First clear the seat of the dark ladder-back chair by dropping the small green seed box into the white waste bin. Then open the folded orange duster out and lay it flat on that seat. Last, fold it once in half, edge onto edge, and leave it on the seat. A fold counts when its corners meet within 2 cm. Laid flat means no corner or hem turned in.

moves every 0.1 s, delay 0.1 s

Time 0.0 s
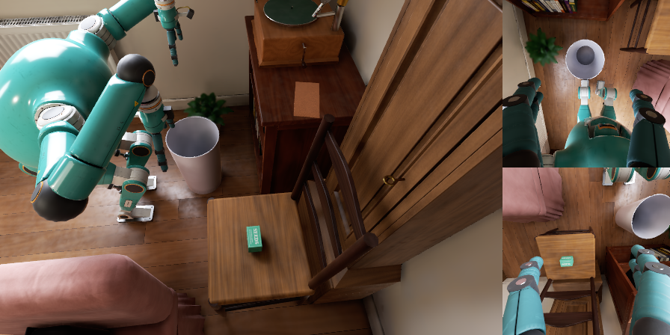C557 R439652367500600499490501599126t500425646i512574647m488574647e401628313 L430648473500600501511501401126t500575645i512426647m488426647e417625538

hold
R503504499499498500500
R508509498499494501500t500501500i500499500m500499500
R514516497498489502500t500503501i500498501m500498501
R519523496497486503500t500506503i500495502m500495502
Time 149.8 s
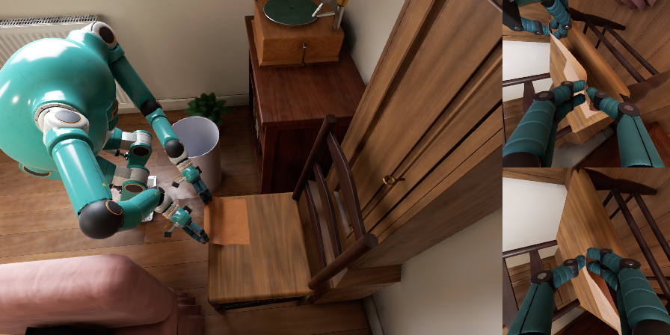C557 R455748334570557457451582529000t500493643i512509646m488509646e409655313 L453746372550558436465582545000t500508645i512492646m488492646e385724473

R508487500500500504500 L508487501499500505500t500490495m500509496
R512481500499500507500 L512482502499500507500t500489494i500509496
R515478500499500509500 L513479502499500508500
R516476500499500509500 L514477502499500509500m500510496
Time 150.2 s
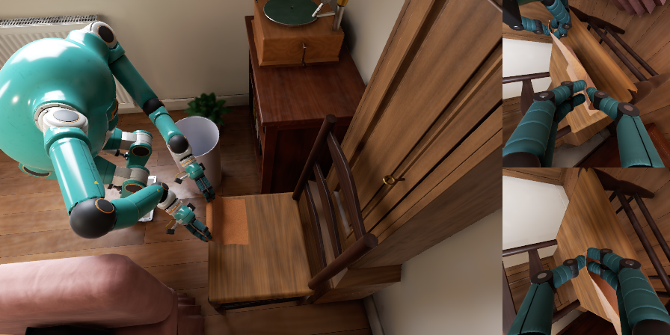C557 R459741334564563457443577529000t500493643i512509646m488509646e406648312 L458739372545561435457579544000t500508645i512492646m488492646e391720472

R515476501499500509500i500496499m500496499 L514476503499500509500t500488494i500510496
R512477500499501509500t500505498i500495498m500495498 L512477503499500509500t500487494
R511477500499501509500t500507497i500493497m500493497 L511478502499500509500t500486493i500512495m500512495
R511478500499500508500t500508497i500492497m500492497 L509478501499500508500t500485492m500512494
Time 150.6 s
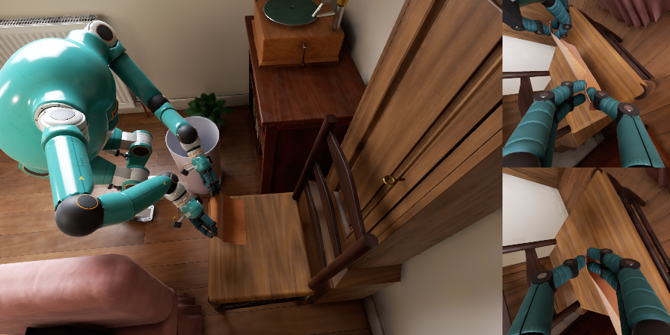C557 R465731334555571456434569528000t500493643i512509646m488509646e403642311 L463729373536566434447573543000t500507645i512492646m488492647e399714470

R510478500499500508500t500510496i500491496m500491496 L509478502499500508500
R508480499499500507500t500511495i500489496m500490496 L507480502500500508500
R506483499499500506500 L505482501500500506500
R504487499499500504500m500489496 L504486501500499504500
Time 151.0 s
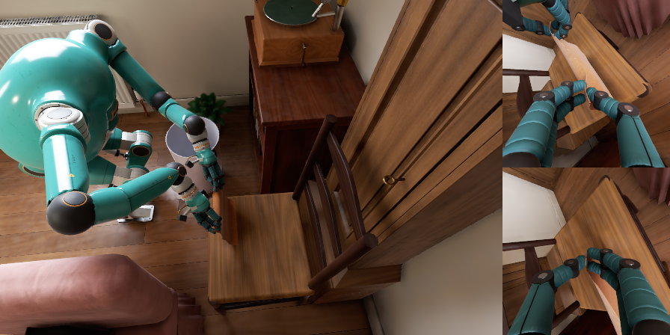C557 R468723334548576455427562527000t500493643i512508646m488509646e401639310 L465720373529569433440567543000t500507645i512492646m488493646e404708467

R502489499500501502500i500489495 L503490501
R501490499500501501500t500511495 L502491501500500501500
R501491498 L501491501
R501491499499500501500 L501490501500500501500
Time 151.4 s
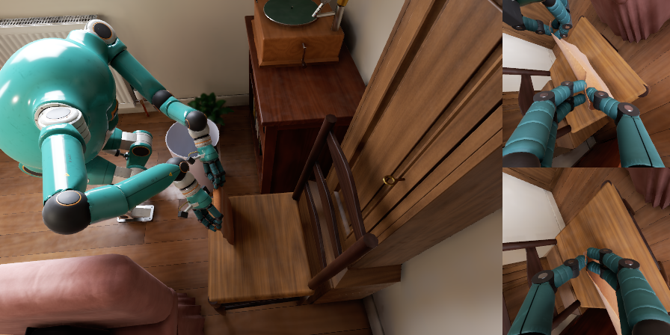C557 R469718335546577455425560527000t500493644i512508646m488509646e400638310 L466716373527569433438566543000t500507645i512492646m488493646e406705466

R500491499i500489495 L501490501
R500491499500500501500t500512494 L500491501500500501500
R500491498 L500491501
R501491498499501501500 L500491501500500501500
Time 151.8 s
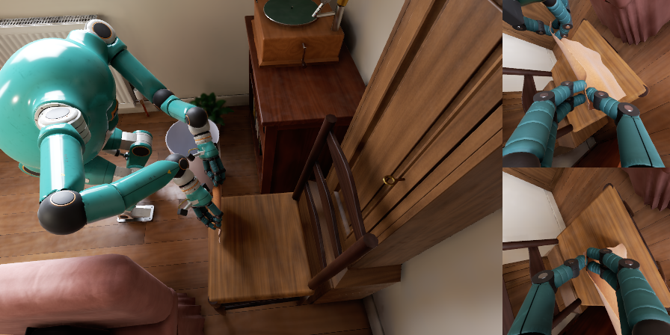C557 R469714335545578456424559527000t500493644i512508646m488509646e399637310 L466712373526570433437565542000t500507645i512492646m488493646e407703466

R500491499 L501491501
R500495499 L501495501
hold
hold
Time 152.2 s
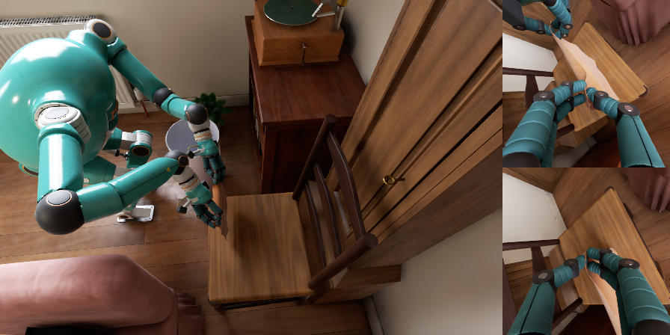C557 R469711335544578455424559527000t500493644i512508646m488509646e398636309 L466710373525570433436564542000t500507645i512492646m488493646e408702465

hold
hold
R500500498500500500500
hold
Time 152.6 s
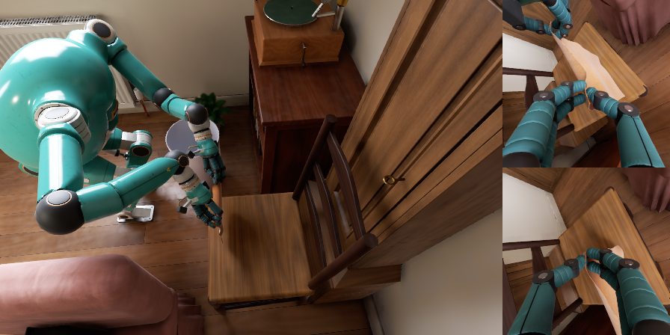C557 R469711335544578455424559527000t500493644i512508646m488509646e398636309 L466710373525570433436564542000t500507645i512492646m488493646e408702465

hold
hold
hold
hold
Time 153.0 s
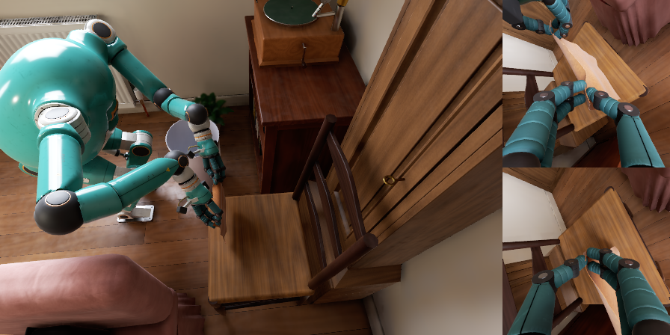C557 R469711335544578455423558527000t500493644i512508646m488509646e398636309 L466709373525570433436564542000t500507645i512492646m488493646e408702465

hold
hold
hold
R505509498e507499504 L504508500
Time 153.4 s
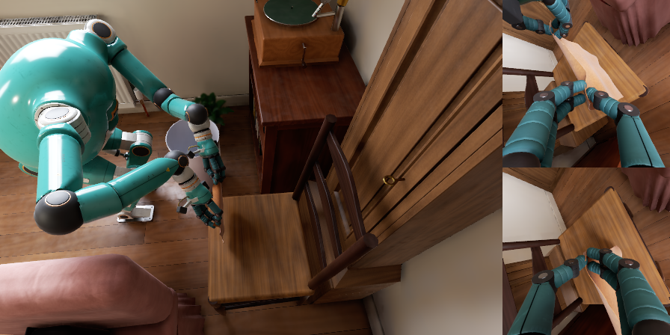C557 R469711335544578455423558527000t500493644i512508646m488509646e398636309 L466709373525570433436564542000t500507645i512492646m488493646e408702465

R510516498 L509516500
R516517499500500498500 L515518501500500499500
R519517499500501497500 L519515502500500497500
R521514500500501497500 L521513502501500496500
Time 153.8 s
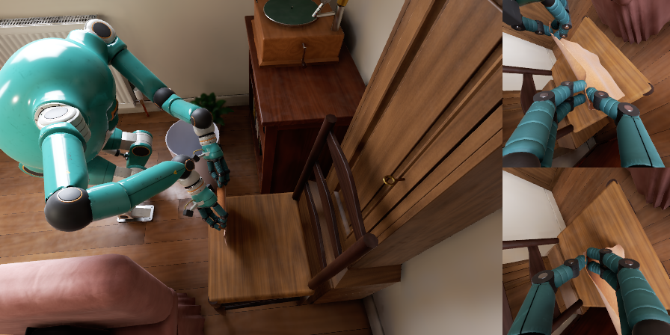C557 R475718334545577455425560527000t500493644i512508646m488509646e404637312 L472716373527569433437565542000t500507645i512492646m488493646e409701465

R521513500500500496500 L521514503501500496500
R521514500500500495500 L520515503501500496500
R519517501500500495500 L519516504501500495500
R519518501500500495500 L519517504501500494500
